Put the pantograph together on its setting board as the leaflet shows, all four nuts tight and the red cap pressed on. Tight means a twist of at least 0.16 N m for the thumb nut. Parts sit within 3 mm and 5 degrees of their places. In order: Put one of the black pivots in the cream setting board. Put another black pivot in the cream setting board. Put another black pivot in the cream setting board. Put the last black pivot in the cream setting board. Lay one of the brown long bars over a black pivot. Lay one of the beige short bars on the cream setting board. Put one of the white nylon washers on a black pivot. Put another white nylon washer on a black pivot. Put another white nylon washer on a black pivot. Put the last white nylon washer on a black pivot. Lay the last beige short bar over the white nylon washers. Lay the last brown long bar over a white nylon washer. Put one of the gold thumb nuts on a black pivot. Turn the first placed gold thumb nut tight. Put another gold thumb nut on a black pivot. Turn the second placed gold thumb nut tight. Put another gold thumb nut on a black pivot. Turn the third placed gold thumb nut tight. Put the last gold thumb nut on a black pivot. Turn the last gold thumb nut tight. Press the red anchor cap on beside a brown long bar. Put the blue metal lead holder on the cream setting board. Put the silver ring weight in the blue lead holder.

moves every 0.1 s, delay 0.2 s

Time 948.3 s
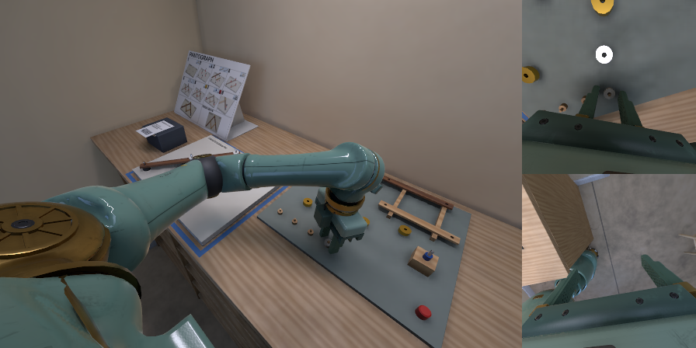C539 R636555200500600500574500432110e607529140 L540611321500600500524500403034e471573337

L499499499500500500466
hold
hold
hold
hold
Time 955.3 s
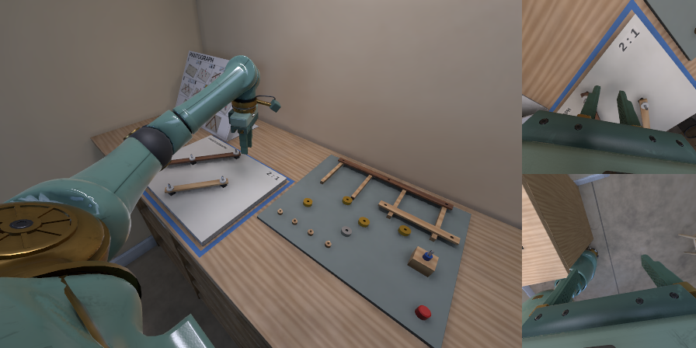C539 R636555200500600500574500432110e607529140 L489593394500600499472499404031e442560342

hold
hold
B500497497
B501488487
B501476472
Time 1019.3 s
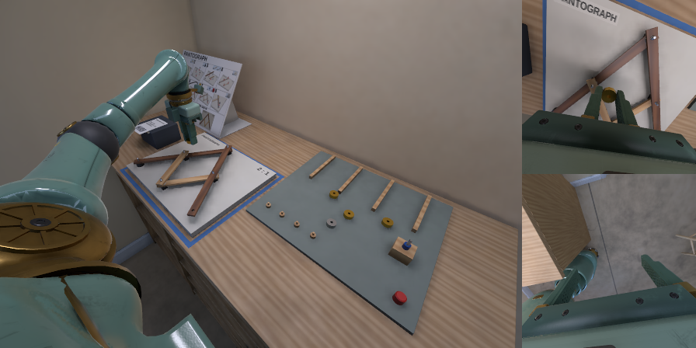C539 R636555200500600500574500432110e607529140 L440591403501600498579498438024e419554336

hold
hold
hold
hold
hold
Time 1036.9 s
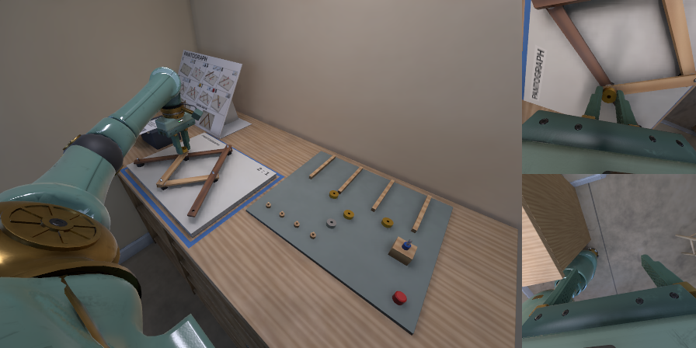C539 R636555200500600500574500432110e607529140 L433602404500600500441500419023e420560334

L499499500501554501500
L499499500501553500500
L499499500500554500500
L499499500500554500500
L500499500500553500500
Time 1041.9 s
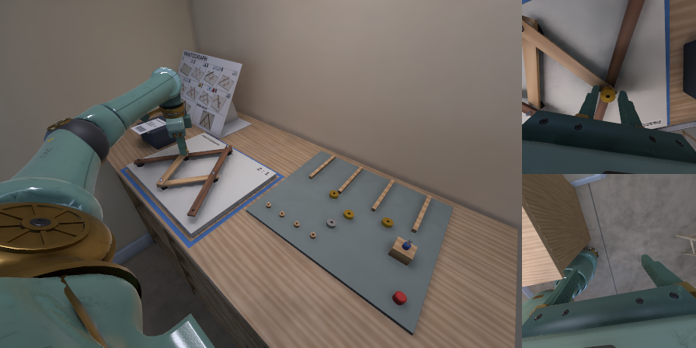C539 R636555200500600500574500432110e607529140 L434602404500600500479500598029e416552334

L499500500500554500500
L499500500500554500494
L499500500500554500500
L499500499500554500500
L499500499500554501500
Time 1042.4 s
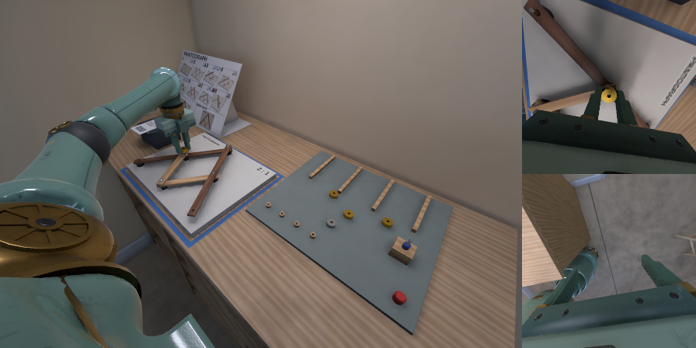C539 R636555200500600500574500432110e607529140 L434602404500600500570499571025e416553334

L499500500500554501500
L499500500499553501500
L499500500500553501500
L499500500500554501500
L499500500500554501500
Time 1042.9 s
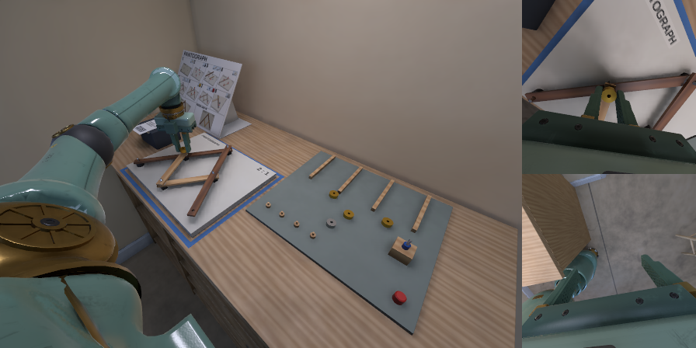C539 R636555200500600500574500432110e607529140 L433602404501600500598499480025e417555334

L499500500500554501500e504507500
L499500500501554500500
L499500500501554500500
L499500500501554501500
L499500500501554501500
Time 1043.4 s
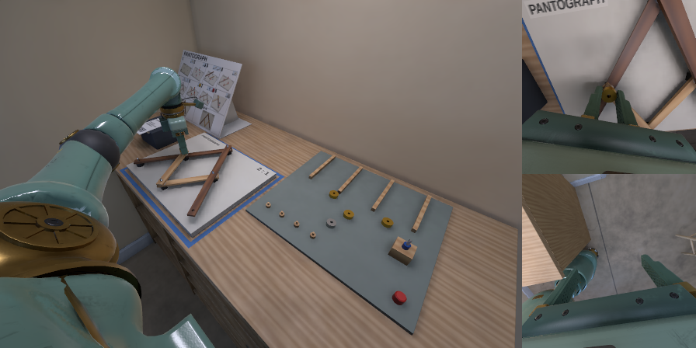C539 R636555200500600500574500432110e607529140 L433602404501600499536499407025e419558335

L499500500500554500500
L499500500500554500500
L500500500500554500500
L500500500501554500500
L499500500500554500500
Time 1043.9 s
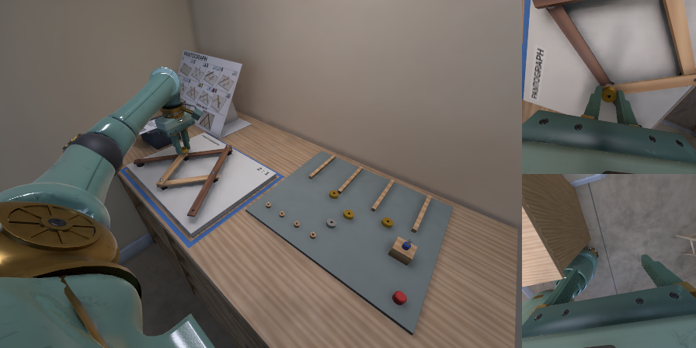C539 R636555200500600500574500432110e607529140 L433602404500600500441500419025e420560335

L499501500500553500500
L499501500500553501500
L499501500500554501500
L499501500500554500500
L499501500500554500500
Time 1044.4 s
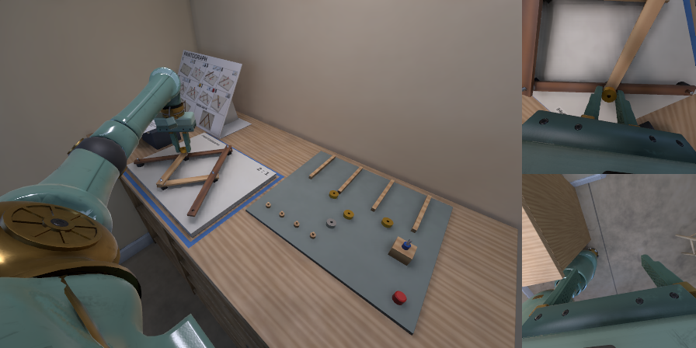C539 R636555200500600500574500432110e607529140 L433602405500600500400500506025e421562335

L499501500500550501500e505507500
L499501500500532501500
hold
hold
hold
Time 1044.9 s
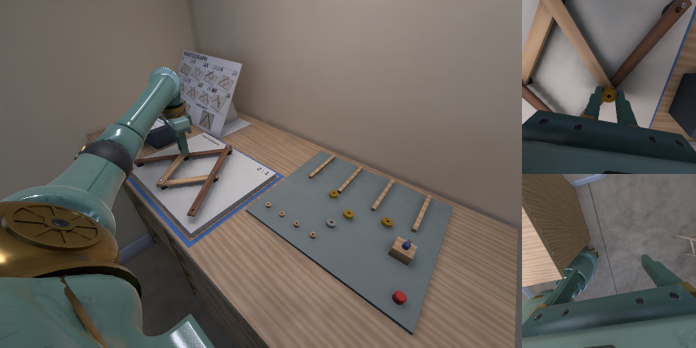C539 R636555200500600500574500432110e607529140 L434601404500600500440500580024e423564335

L499500500500500500500
hold
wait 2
L500500500500500500500
hold
hold
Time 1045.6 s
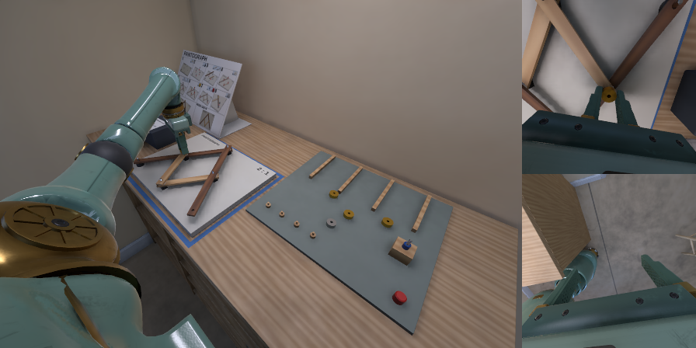C539 R636555200500600500574500432110e607529140 L434601404501600499441501581024e423564335

hold
L499500500501477501515
L499500500501455501509
L499500500500447500500
L500500500500447500500
R500500500 L500500500500446500500
L500499500500446500500
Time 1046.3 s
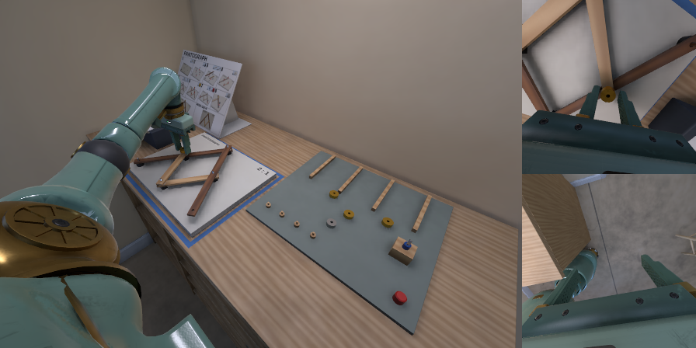C539 R636555200500600500574500432110e607529140 L433602404500600500409500541033e422563335

L500499500500446500500
L500500499500446500500
L500500499501446500500
L499499500500447500500
L499499500500447500500
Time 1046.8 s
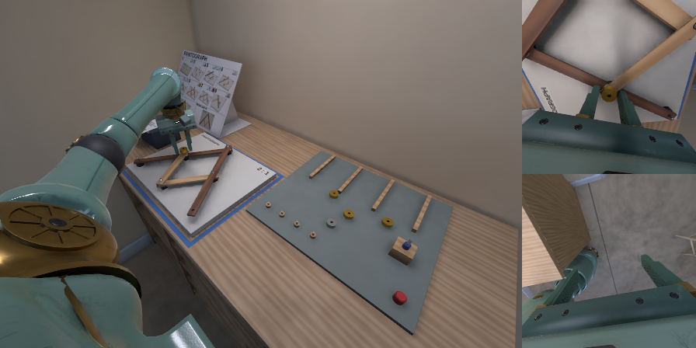C539 R636555200500600500574500432110e607529140 L433602404500600500416500446033e420560335

L500499500500446500500
L500500499500446500500
L500500499500446500500
L500499500500446500500
L500499500500446499500
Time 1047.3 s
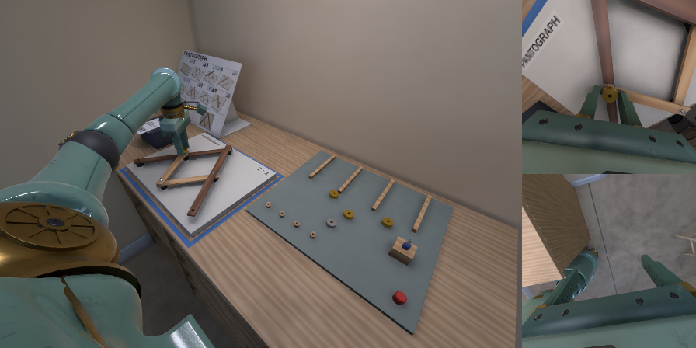C539 R636555200500600500574500432110e607529140 L433602404500600500500500400033e418558334

L500499499500447500500
L500500499500447500500
L500500500500446500500
L499500500500446500500
L500499500500446500500
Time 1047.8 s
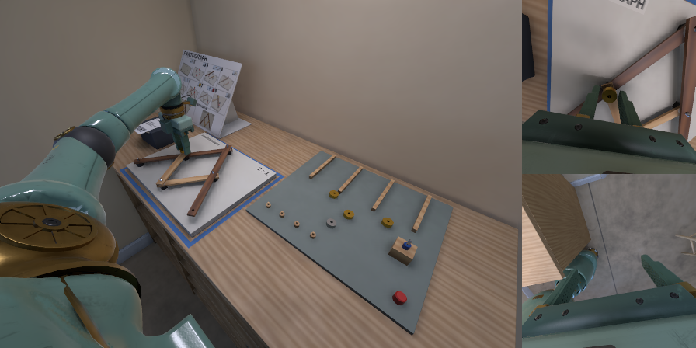C539 R636555200500600500574500432110e607529140 L433602404500600500584500445033e417556334

L500499499500446499500
L500499499500446499500
L499500500500447500500
L500500500500447500500
L500499500500446500500
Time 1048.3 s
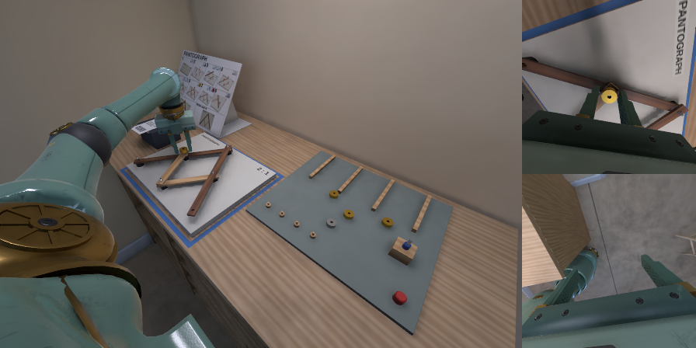C539 R636555200500600500574500432110e607529140 L433602404500600500591500541033e416554334

L500499500500446500500
L499499500500446500500
L500499500500446500500
L500499500500450500500
L500500499500469500500
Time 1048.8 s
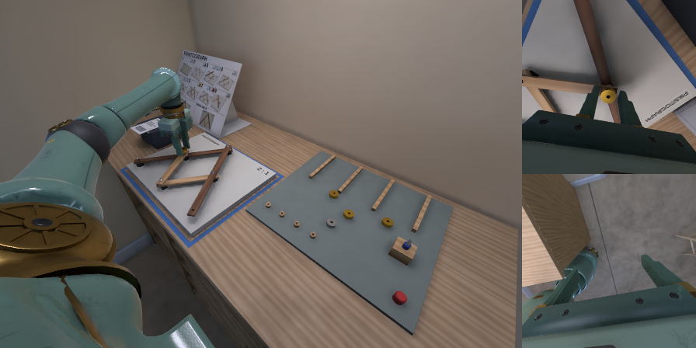C539 R636555200500600500574500432110e607529140 L434602404500600500515500599033e416552334

L500499499501489500500
hold
L499500500500500500500
hold
L500500500
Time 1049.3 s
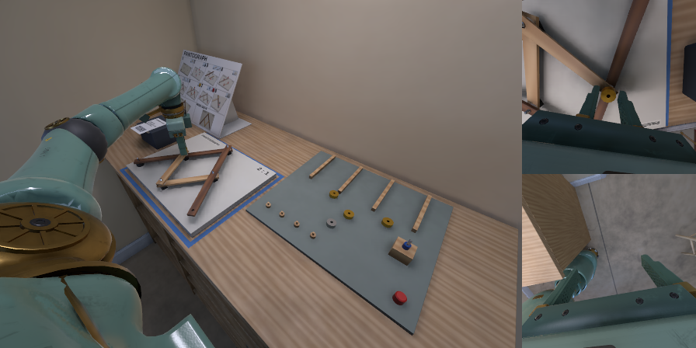C539 R636555200500600500574500432110e607529140 L434601404500600501468499595033e415552334

L500499499500504500486
L500499499500522500500
L500500500500542500500
L500500500500552500500
L499500500500554500494
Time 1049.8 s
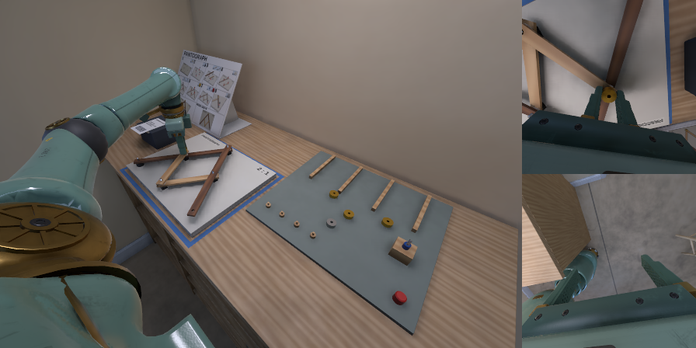C539 R636555200500600500574500432110e607529140 L434602404500600500480500598025e416552334

L499500500500554500500
L499500500500553500500
L499500500500553501500
L499500499500554501500
L499500499500554500500
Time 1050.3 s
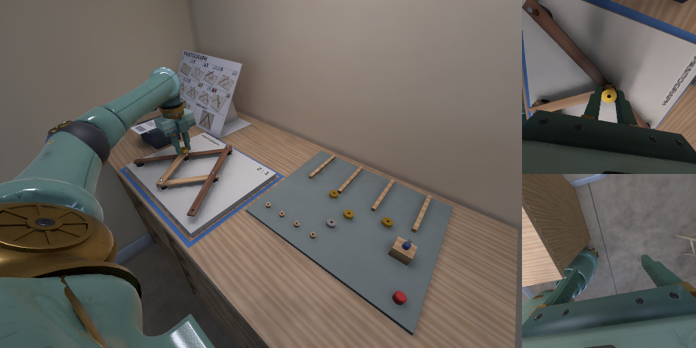C539 R636555200500600500574500432110e607529140 L434602404501600500570499571025e416553334

L499500500500554500500
L499500500500553501500
L499500500500553501500
L498500500500554501500
L498500500501554500500e502507500
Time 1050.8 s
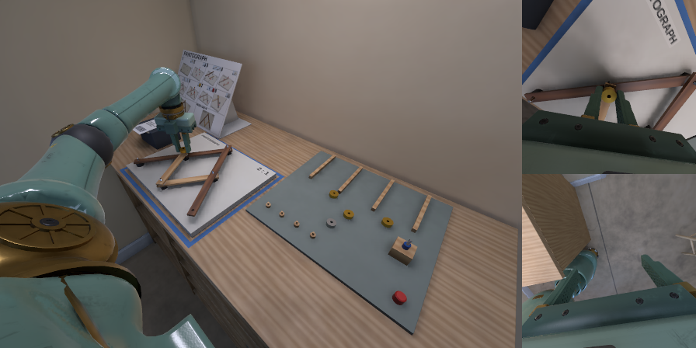C539 R636555200500600500574500432110e607529140 L433602404501600500598499480024e417555334

L499500500501554500500
L499500500501553501500
L499499500501553501500
L499499500500554501500
L499500500500554500500
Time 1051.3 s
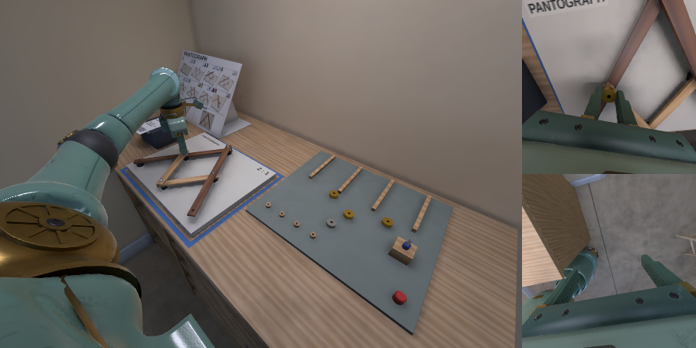C539 R636555200500600500574500432110e607529140 L433602404500600500536500407024e418558334

L500500500500554500500
L500500500500554500500
L500499500500554500500
L499499500500554500500
L499499500500554500500
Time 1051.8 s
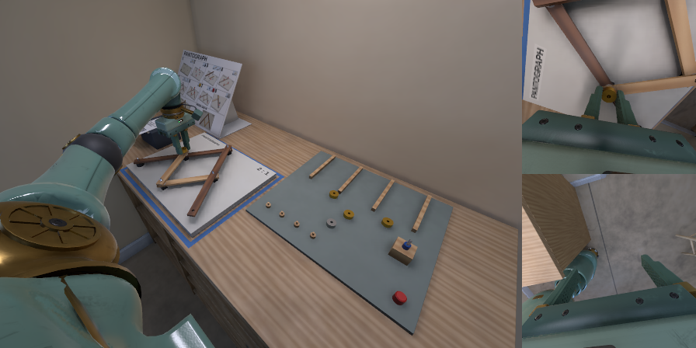C539 R636555200500600500574500432110e607529140 L433602404500600500441500419024e420560335

L499500499501554500500
L500500499500484500504
L499499499499461500504
L499499500
L499499500500499500504
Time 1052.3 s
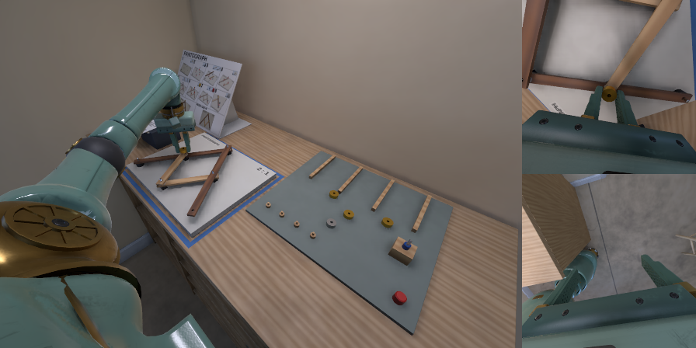C539 R636555200500600500574500432110e607529140 L433602405500600500405500469025e420561334

hold
L500499500500500500515
L500499500500499501511
hold
L500500500500500500500
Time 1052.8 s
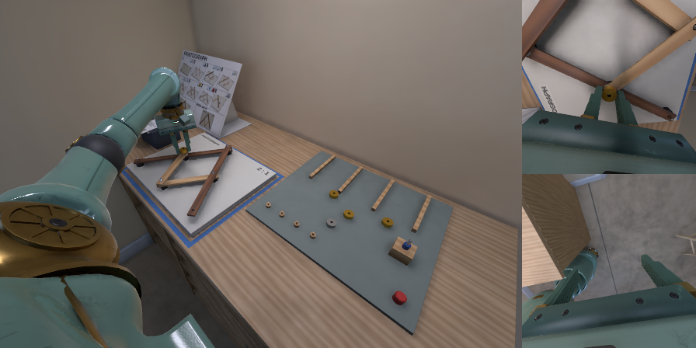C539 R636555200500600500574500432110e607529140 L433602405501600499411500454030e420560335

hold
hold
hold
L500484499
L502470499500499500500
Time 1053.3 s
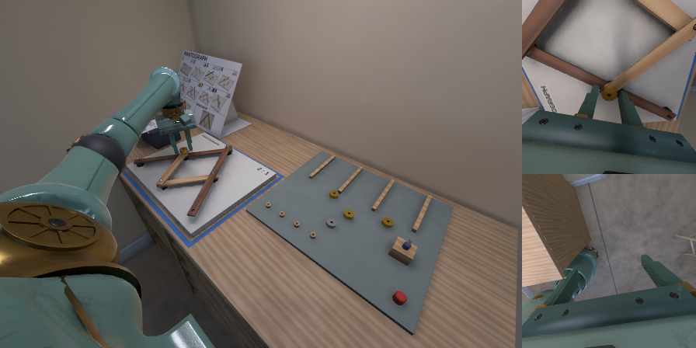C539 R636555200500600500574500432110e607529140 L433602405500600499412500453036e421560335

L514474494501493500500
L528487489500487500506
L536496486499483500500
L538499486499481500500
L538500485500481500500
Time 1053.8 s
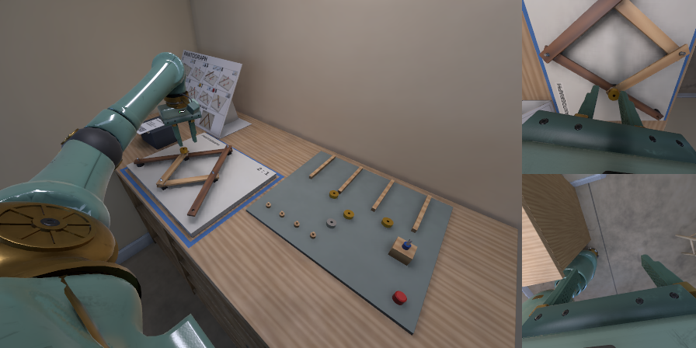C539 R636555200500600500574500432110e607529140 L441592402500600500418500442042e420557335

L538500485500481499500
L539500485499480499500
L539500486499480499500
L539500486500481499500
L539500485500481500500
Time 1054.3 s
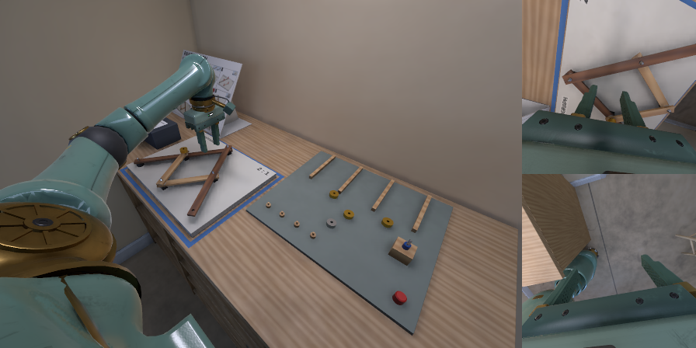C539 R636555200500600500574500432110e607529140 L462592394500600500444500417042e422557336

L539500485499481500500
L539500486499481499500
L538500486500481499500
L538500485500481500500
L538499485500480500500
